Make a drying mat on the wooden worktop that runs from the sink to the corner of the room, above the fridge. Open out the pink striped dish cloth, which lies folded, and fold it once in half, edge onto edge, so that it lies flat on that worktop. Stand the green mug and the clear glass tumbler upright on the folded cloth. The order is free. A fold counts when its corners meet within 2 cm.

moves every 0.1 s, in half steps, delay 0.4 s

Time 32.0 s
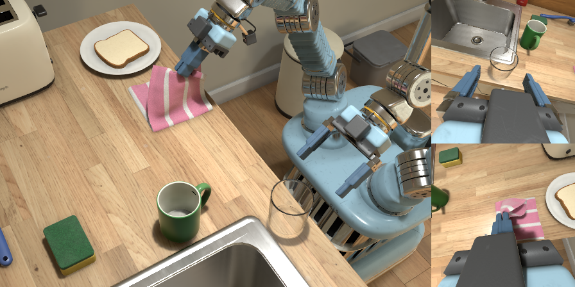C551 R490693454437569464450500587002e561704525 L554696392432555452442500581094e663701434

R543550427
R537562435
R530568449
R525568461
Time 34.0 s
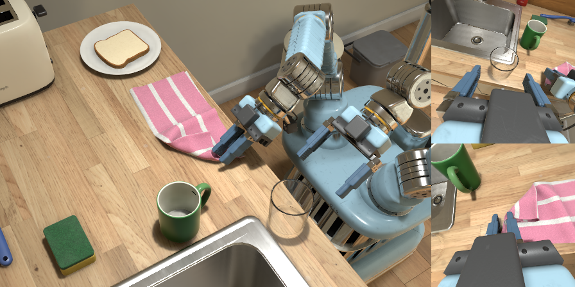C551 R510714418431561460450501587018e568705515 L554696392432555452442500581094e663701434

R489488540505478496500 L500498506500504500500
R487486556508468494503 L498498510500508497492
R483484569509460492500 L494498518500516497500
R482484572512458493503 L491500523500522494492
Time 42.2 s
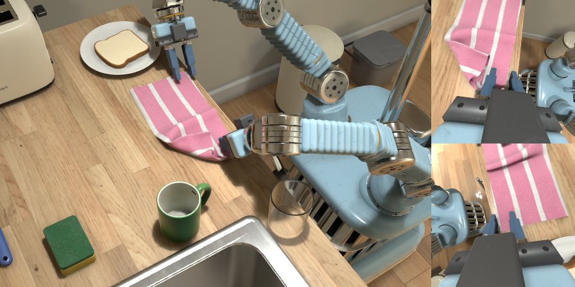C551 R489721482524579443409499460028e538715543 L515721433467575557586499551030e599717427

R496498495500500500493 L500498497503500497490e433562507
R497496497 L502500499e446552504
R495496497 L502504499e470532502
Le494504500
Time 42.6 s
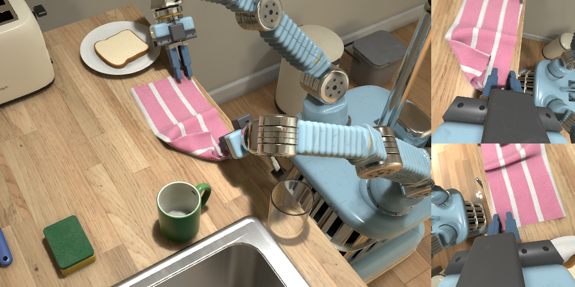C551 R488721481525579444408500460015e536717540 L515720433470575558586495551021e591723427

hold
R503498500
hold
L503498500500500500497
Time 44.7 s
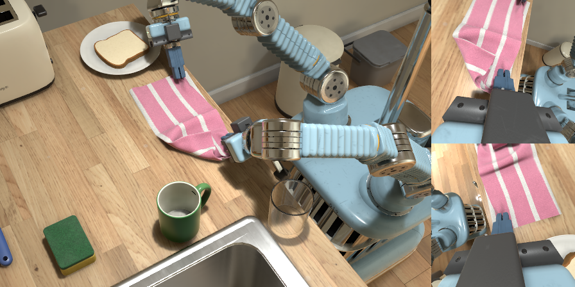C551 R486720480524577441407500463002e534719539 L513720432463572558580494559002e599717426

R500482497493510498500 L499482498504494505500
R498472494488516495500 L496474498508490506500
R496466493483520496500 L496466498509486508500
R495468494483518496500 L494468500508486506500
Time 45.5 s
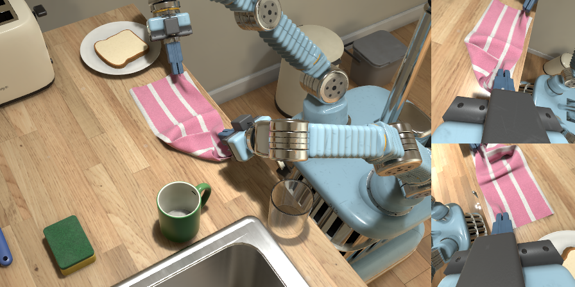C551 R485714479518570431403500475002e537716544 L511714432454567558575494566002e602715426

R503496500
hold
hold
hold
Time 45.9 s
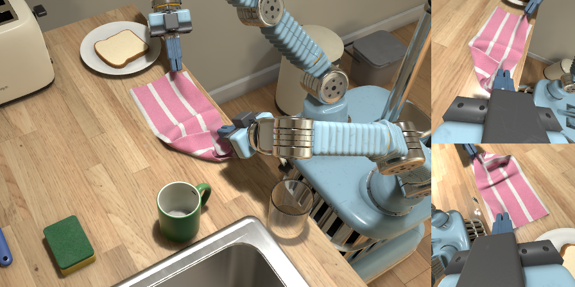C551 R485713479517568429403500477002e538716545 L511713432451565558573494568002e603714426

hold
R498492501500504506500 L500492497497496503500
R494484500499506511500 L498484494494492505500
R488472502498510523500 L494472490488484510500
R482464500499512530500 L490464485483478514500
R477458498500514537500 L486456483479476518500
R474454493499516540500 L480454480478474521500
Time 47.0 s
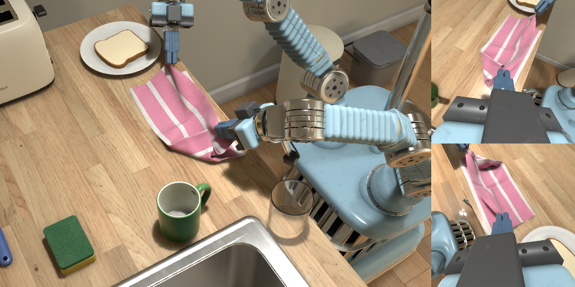C551 R480706478495569428403478486002e544711546 L508706428437566541562511578002e608710430

R454462473503514541500 L455464478477470522500
R450468471505514540500 L450470474475470523500
R446476467505514540500 L443476469475470523500
R442480465503514541500 L440480469475472523500
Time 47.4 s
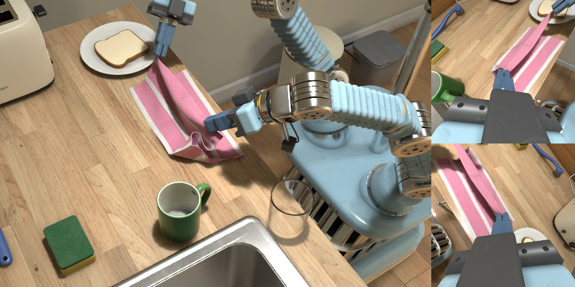C551 R473698475469565430412452495002e547709544 L501698424422560518544531585002e609707435

R434490462505514540500 L435488466475470521500
R426502458508512538500 L431496464475470521500
R419520453510512534500 L428512464476472518500
R415538451510510531500 L429524463477474516500
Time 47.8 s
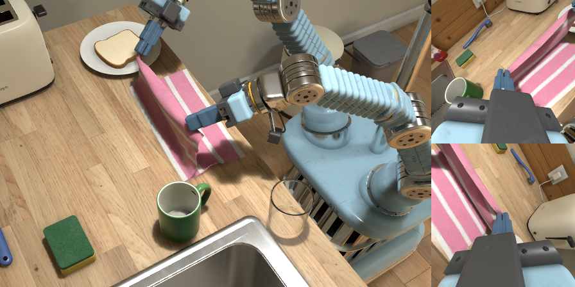C551 R462692469447556436428431500002e548709539 L490692419413549493521550584002e606708440

R423554455509508524500 L432536463482478515500
R432566463509506516500 L438542466486484512500
R447570471508506509500 L447548471490486506500
R459568477508504504500 L459546477494488502500
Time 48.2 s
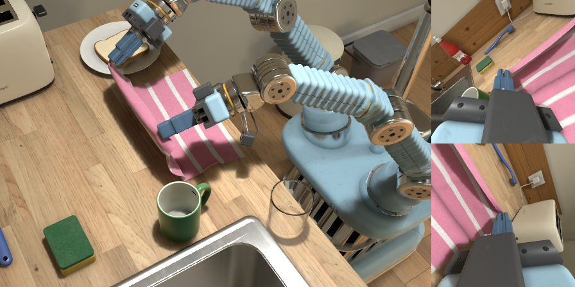C551 R447694461430544444446416501002e543713530 L476693412411535470499564577002e595713445

R476550487506502500500 L473536483496492501500
R486532493504500499500 L485522489
R495516497 L496510495500498500500
L502502499
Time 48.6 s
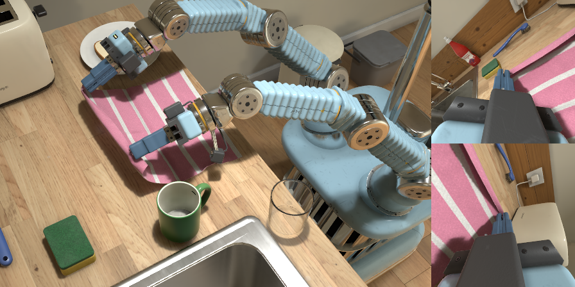C551 R433710453424541450454411497002e538719525 L463703405414526456486570570002e585721447

R503498500
hold
hold
hold
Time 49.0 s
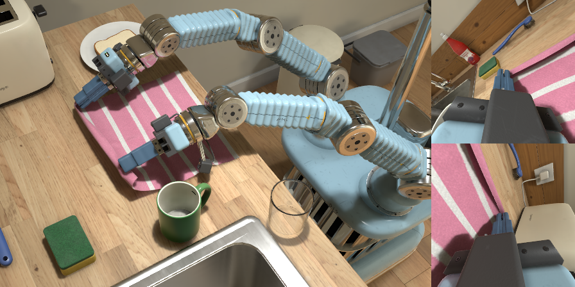C551 R431714452424542451454411495002e536720524 L461707404415526455484570569002e583724447

hold
L505496496
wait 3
R508484504498500501500 L508488504498500501500
R516468507497500503500 L515478508498504504500
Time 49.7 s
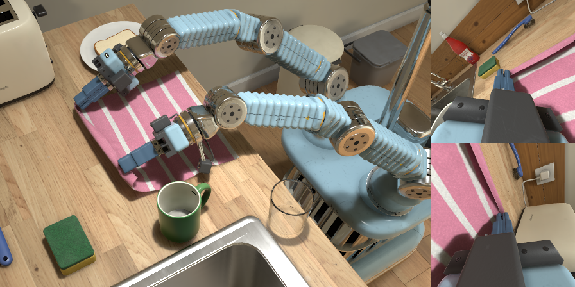C551 R431714452424542451454412495002e536720524 L461707404415526455484570569002e583724447

R532446513494500502500 L527460517500508506500
R544430518492498499500 L538448523501512504500
R559422526491496495500 L550444529507514499500
R570426533490494488500 L560448534512516493500
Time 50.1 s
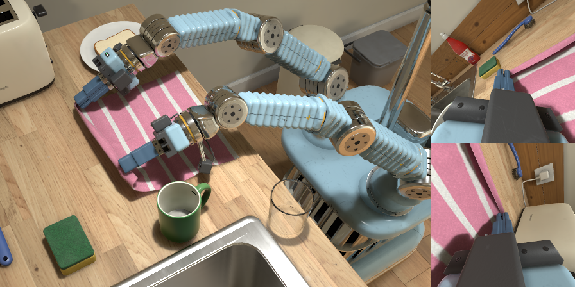C551 R432712453424541450454411496002e537719525 L462705404414525455484571569002e584722447

R579440541490492479500 L566458536515520487500
R581458544491490471500 L569472536520524483500
R580476545492490465500 L572486536522528479500
R576492541495488463500 L571498535522528476500
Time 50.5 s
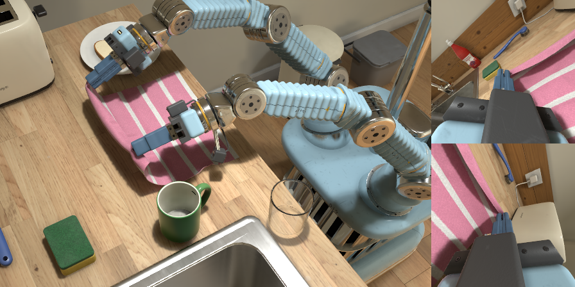C551 R443698458426541446451413501002e543713530 L471695409410527464491568573002e594714446

R569506536495488460500 L568508534523528475500
R564516535497486459500 L567516533525528474500
R560522534497486459500 L563522531523528475500
R555528532498486457500 L556530529523528475500
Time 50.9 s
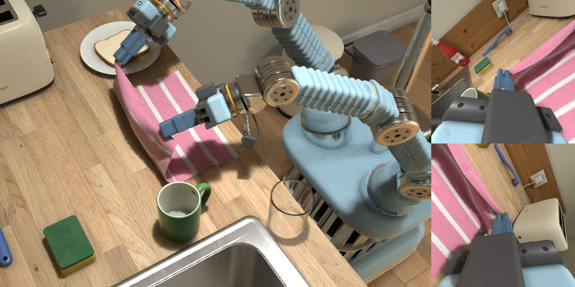C551 R458693466440551439434425502002e547709538 L484692416410541484512557581002e604708441

R549534527498488457500 L549536524522526474500
R542540525498488457500 L544542521522526474500
R536546522499486459500 L540548519522528476500
R532548520501486460500 L537552516522526476500
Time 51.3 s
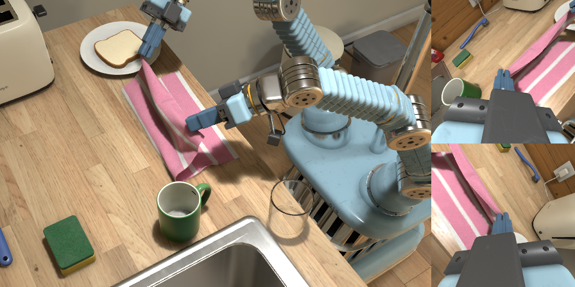C551 R470697473461563433416446497002e547709543 L496696423418556508535540584002e609707436

R528552515502486459500 L532554513522524476500
R524552513502486462500 L526552509518524477500
R516542510501488470500 L518542506514520483500
R512528508502492480500 L514528504511512488500
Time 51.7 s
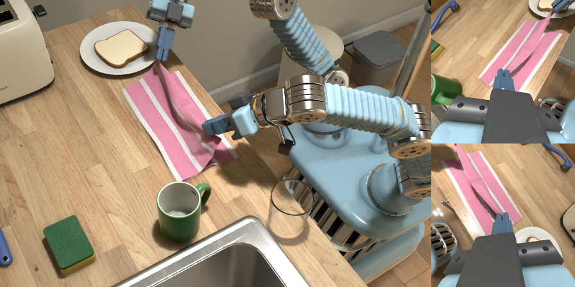C551 R477705477485570430405471490002e545710546 L504705426431566530555521581002e609709431

R508512504501496489500
L506504500
L503498500500502500500
hold
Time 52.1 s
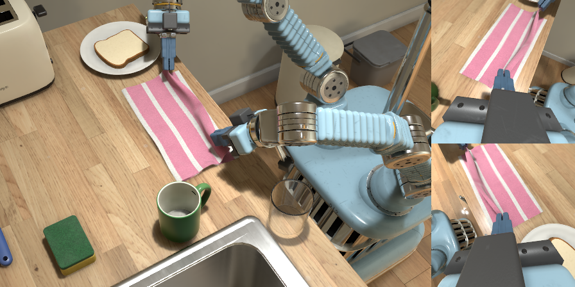C551 R480714479506571430402492483002e540714546 L508714428444570545567505574002e606712427

hold
L503498500
hold
hold
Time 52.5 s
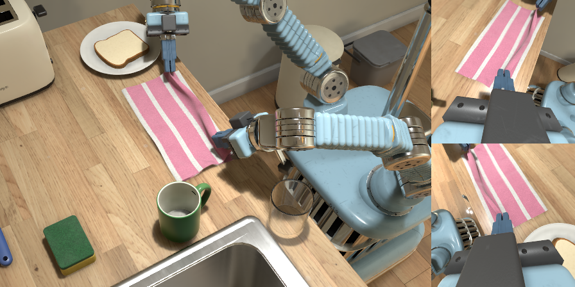C551 R480715479507571430402493482002e539714546 L508715428445570546568505574002e605713427

R505502503502498499500 L504502502500502497500
R509510505506496498500 L508510504500502494500
R512518508509494495500 L511518507499504493500
R515522508509492492500 L515522508501504492500
R515520508509492492500 L515520508501504492500
R514516507506494495510 L512514505500504494510
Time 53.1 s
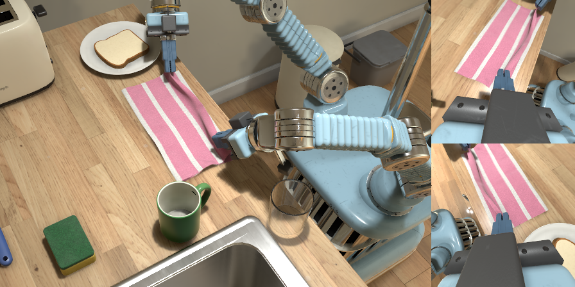C551 R481716480509572431402494481002e539714546 L508716428447571547568503573002e605713427

R512508505503496497507 L511508504500502497507
R512500505502498499512 L511502504500500500504
R512496505 L512498505500500500500
R511496504 L511496504
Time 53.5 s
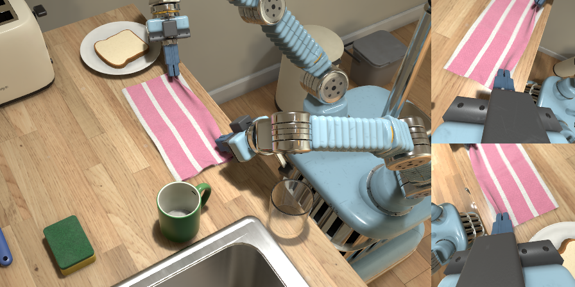C551 R483720481515575436403499476004e539715546 L510720430451573548570500571011e607712426

hold
R504494502 L504494502
R503480500498502501500 L503480500
R503466500 L503464500
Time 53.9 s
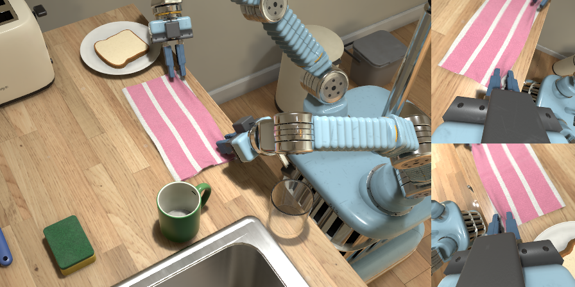C551 R485720482516576437403500476016e540714548 L512720431452573548570500571015e609710426

R503470500498502501500 L501470502
L501486502
hold
hold
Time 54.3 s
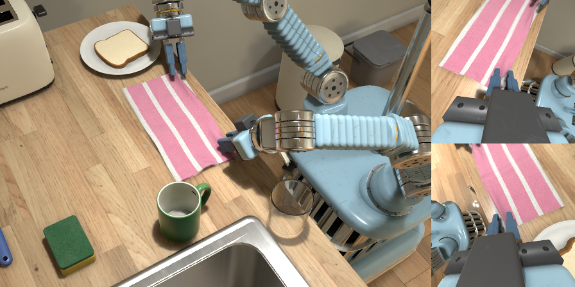C551 R485716482515575436403499476016e540714546 L513716431452573548570500571015e607711427

R495496497500506500495 L498498494500496500496
R485498494500514497491 L492498491503492500491
R475504492500520494500 L487504487504490499500
R472510492502520493500 L487512485504490499500
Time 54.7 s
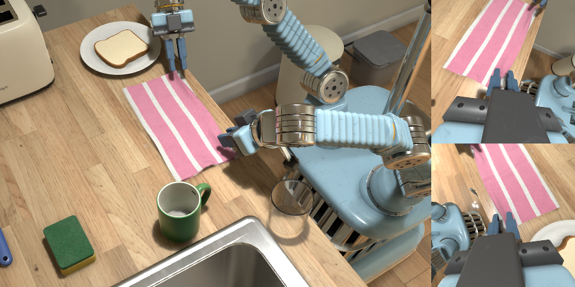C551 R485716482515575436403499477016e539714545 L512716431452573548571500571015e606712427

R479516494502514496500 L488516486504490499500
R492518496500508497500 L491516489503490500500
R500514500 L496512495503494500500
R504506502500500500508 L502508499501498502509
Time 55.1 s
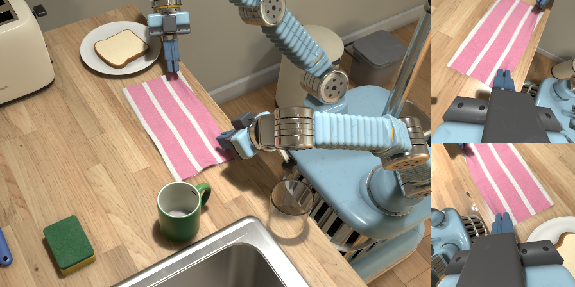C551 R480717481510575435401503489004e538715544 L510718428449573547566497575003e605713427

R508500501 L505502503500500500500
R511496501500500500512 L509498508500500500518
R514496501 L511496509
R514496501500500500510 L511498509500500500509
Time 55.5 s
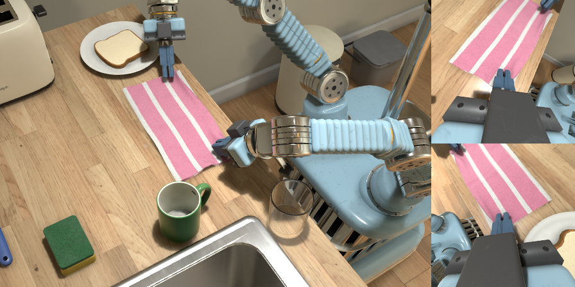C551 R480720481509575435400504491012e539714546 L508720427448572546563496578011e607712426

R514498501 L509498511
R514498501501500502509 L509498511500500500510
R514496501 L511496509
R513496503 L509496508
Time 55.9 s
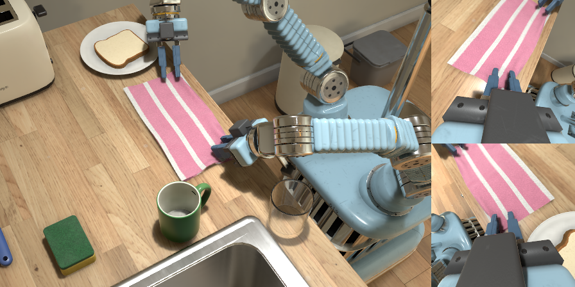C551 R482720481509575435400504491031e541713548 L510720429448572546563496578031e610710426

R508496501 L505498506
R506494500497500500500 L503494503
R503482500494500500500 L501482502503500503500
R503468500492500499500 L501468502505500506500
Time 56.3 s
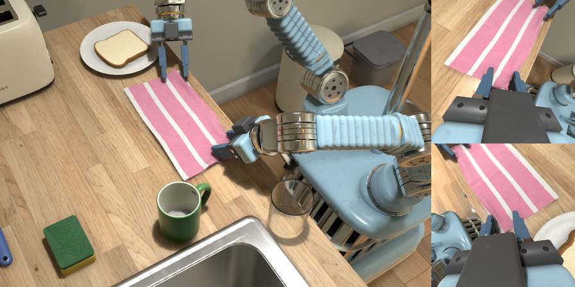C551 R484720481509576435400504491040e544711549 L511720430448572546563496578041e612709427

R503460497492500499500 L501460502506500508500
R503460497492500499500 L501460502506500508500
R502474499 L503474500
R503488500497500500500
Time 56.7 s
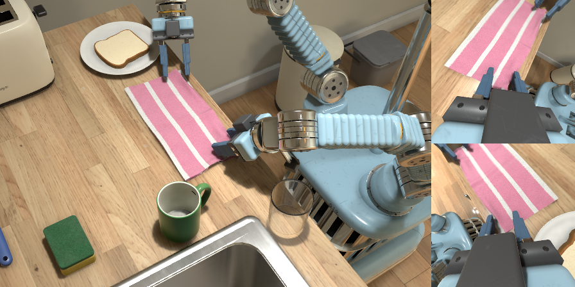C551 R484717481509573433400504491040e544711550 L511717431446570547563496578041e612709427

hold
hold
hold
R506492492497504500503 L508492501498496501500
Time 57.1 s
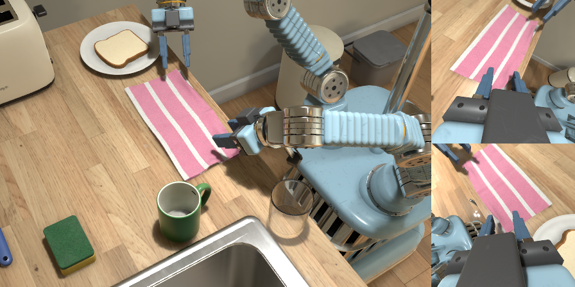C551 R484712481509571430400504491040e542712548 L511712431444567549563496578041e611710427

R513488481494508502509 L517486499498490501505
R523478465490512503500 L533478499498482501500
R530470451485518504509 L544472497497474503506
R537464438483524504500 L556464495497468503500
R543460430478526505507 L563460494497464503505
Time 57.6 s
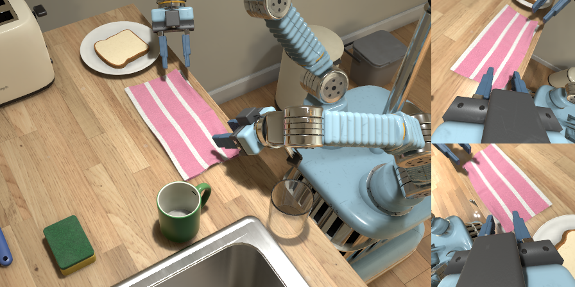C551 R485712479507569428400503493049e544711549 L512712431443567547561496579046e614708427

R541460424478526505500 L563462489497460503500
R538462421478526505506 L561466483495460504506
R531470416478524505500 L556470474497460505500
R526476413480522507505 L548476467497462505505
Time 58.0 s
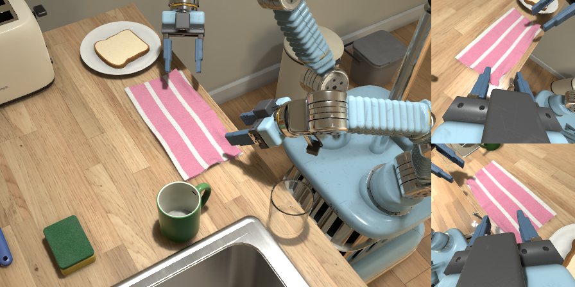C551 R490707469496563422400501505065e554705554 L521707430435567536546498589057e630702430

R521482410481520508500 L544480463500462506500
R518484406481520508505 L542482460500462506506
R518484406481520508500 L542482457498460507500
R517484408481518508505 L543484458498460507506
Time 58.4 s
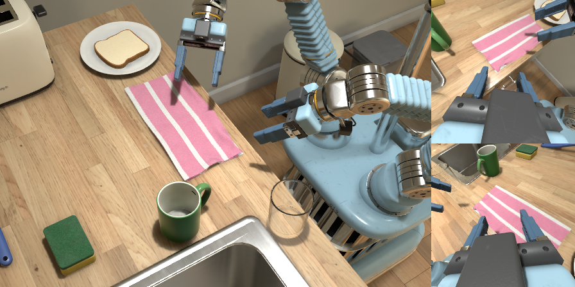C551 R497700451479549415403500524076e561703554 L533700425425565512517501599068e646700433

R518486406481518508500 L543484458498460507500
R517486408480518507504 L543484458498462507505
R518486409480518507500 L543484458498462507500
R515486412482518507503 L545484457500460506505
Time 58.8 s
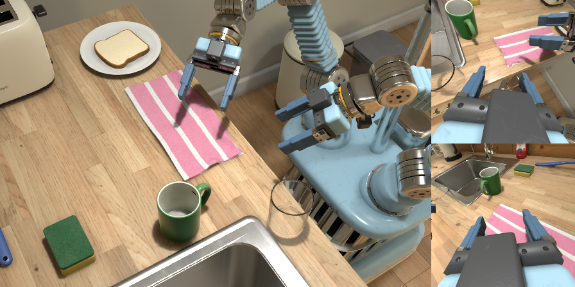C551 R500698435467539414406498535086e561702547 L540698418421562494493502600080e656700433

R509492414485516507500 L542484457500460506500
R498496420487512506500 L538488458500464506504
R488504429491508505500 L526496457500470506500
R477508438 L514506454498476504500
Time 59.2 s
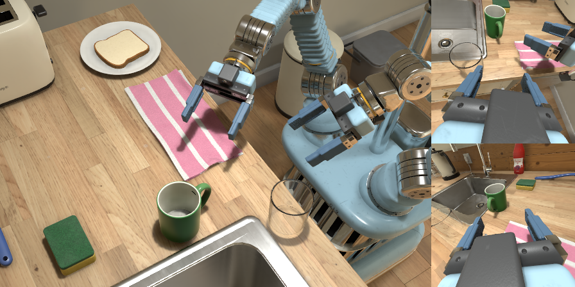C551 R503696416455526414411499546093e562702534 L549695409423557472467502594090e663701434

R472512448 L497514456498484501500
R474512457 L486520462498492501500
R480508470 L484516472
R489504481 L489512481
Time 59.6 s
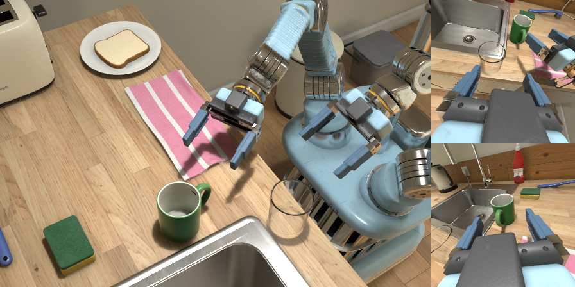C551 R502696401448519416415500553093e563705519 L555694400429555455446500584094e665702434

R494500492 L494504492500500500500
hold
hold
hold
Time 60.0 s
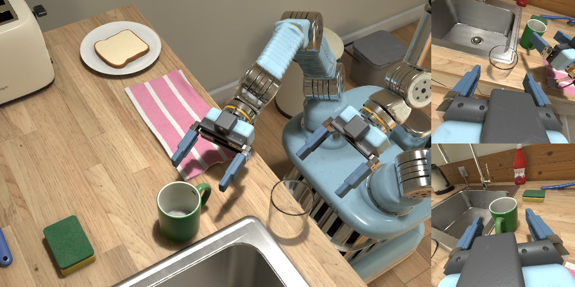C551 R497699392448519417415500553093e560710511 L553698392432554451441500581094e663701434

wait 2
R500496506 L498496504
L497496505
hold
L501496504
hold
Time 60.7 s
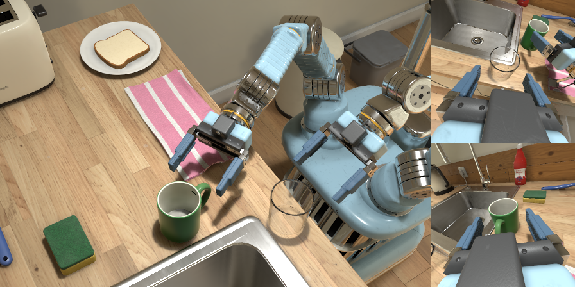C551 R496699392448518417415500553093e559710511 L552698391432554451441500581094e663701434

hold
R498498494 L492504496
R490500485 L480512488
R482504473 L467524476
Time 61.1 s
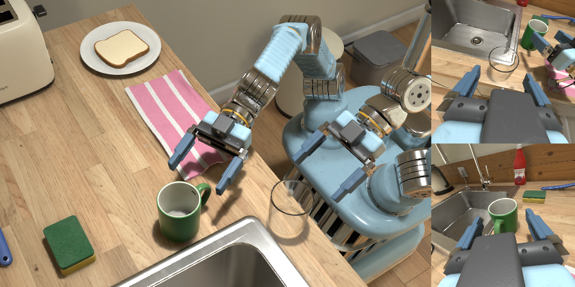C551 R496699392448518417415500553093e559710511 L552698392432554451441500581094e663701434

R479506466 L459532469
R478506461 L455536468
R478506461497502500500 L455534468499500498500
R481504469 L464526473
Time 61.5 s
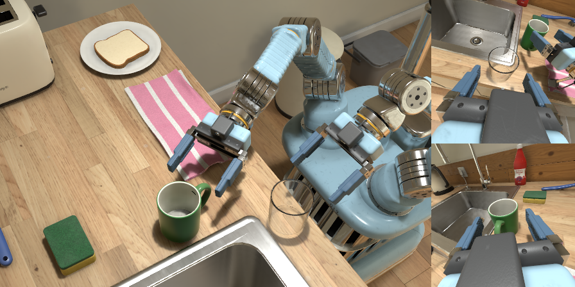C551 R495700390448518417415500553093e558713507 L549700390432554451441500581094e660701433

R488502479 L473518483
R492498491 L486508493
hold
L501496502
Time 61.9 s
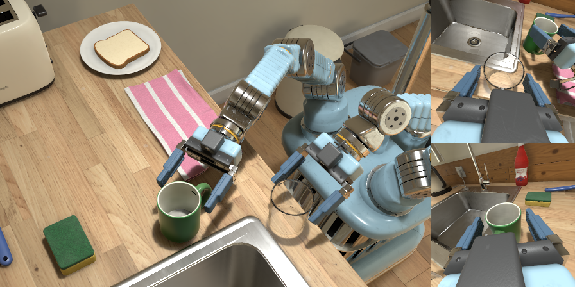C551 R490702382448518417415500553093e555723495 L540708383432555451441501581094e653700432

R503498503500500500472 L500496503500500500472
L500496503
hold
hold
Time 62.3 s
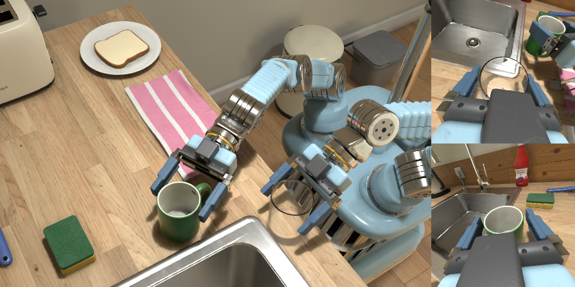C551 R489702379447518417415500553093e554726492 L537710381432554451441501581094e651700431

hold
hold
R501490507 L501490504
R502482514498500501500 L500482506
